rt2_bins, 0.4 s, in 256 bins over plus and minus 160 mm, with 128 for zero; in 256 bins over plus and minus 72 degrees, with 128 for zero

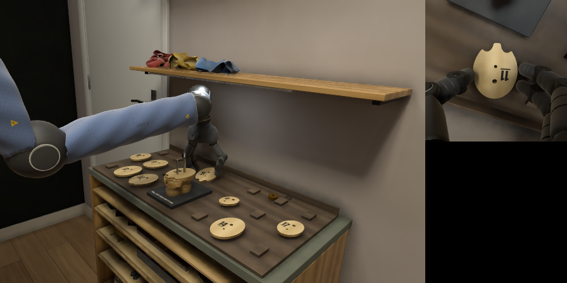R 866 -384 46, 16 -4 -99, -7 100 -5, 67, tips 0 -45 176, 15 44 178, -15 45 178. Base. Camera 3 -898 441, 83 48 -28, 50 -86 4

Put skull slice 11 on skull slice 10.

0 129 128 127 128 128 128 139 128 127 128 128 129 128 128 128 128 128 128 128
